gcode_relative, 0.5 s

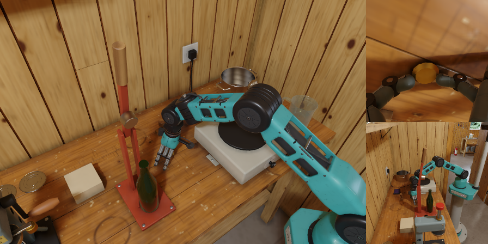R 585 -271 8, 12 -2 -99, 27 96 1, 22, tips 0 -21 108, 19 77 116, 0 16 109, -19 75 117. Camera 436 374 818, 11 -71 -69, -99 -16 2

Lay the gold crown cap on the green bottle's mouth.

G91 G1 X0.1 Y0.1 Z-4.6 A0.0 B0.0 C0.0 S25.0
M100 (thumb) 0.0 -5.5 1.2
M100 (index) 0.0 -1.4 1.9
M100 (middle) 0.0 5.6 1.6
M100 (ring) 0.0 0.5 -1.4
